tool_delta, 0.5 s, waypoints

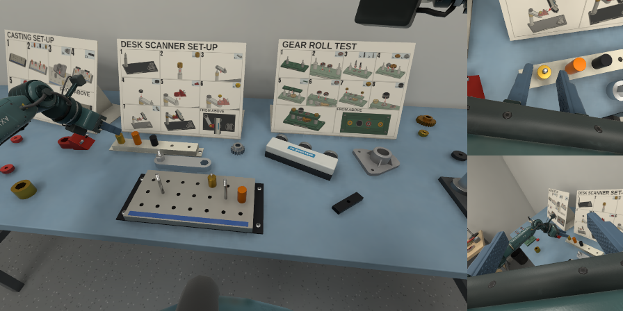R 43 7 265, -79 7 62, 61 22 76, 110. L -365 398 557, 30 78 55, 88 0 -48, 34. Base. Camera 480, 0 67 74, 100 0 0

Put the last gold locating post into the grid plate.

R500500500 L487502537500500500500 B500500500
